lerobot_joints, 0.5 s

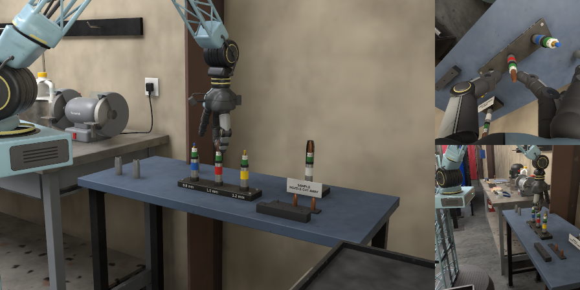R joints 41 33 33 112 -26 43 -54, 646 -155 158, 0 0 -100, 48 88 0, 27, tips 0 -23 175, 30 125 157, 0 27 179, -30 122 159. Torso joints 560. Camera -340 -1160 449, 68 70 -20, 72 -70 0
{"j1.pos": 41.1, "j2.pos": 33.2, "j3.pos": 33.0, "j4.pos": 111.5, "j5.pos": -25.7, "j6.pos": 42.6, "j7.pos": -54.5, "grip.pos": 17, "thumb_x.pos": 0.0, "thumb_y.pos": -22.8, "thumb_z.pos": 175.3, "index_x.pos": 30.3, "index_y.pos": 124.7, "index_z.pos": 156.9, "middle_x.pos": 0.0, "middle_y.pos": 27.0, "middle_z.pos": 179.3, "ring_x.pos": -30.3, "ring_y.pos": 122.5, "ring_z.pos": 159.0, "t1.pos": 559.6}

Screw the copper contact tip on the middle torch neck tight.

{"j1.pos": 38.0, "j2.pos": 33.6, "j3.pos": 32.5, "j4.pos": 110.7, "j5.pos": -25.7, "j6.pos": 42.9, "j7.pos": -51.8, "grip.pos": 13, "thumb_x.pos": 0.0, "thumb_y.pos": -22.3, "thumb_z.pos": 175.7, "index_x.pos": 30.3, "index_y.pos": 124.7, "index_z.pos": 156.9, "middle_x.pos": 0.0, "middle_y.pos": 20.4, "middle_z.pos": 177.9, "ring_x.pos": -30.3, "ring_y.pos": 125.6, "ring_z.pos": 156.0, "t1.pos": 559.7}
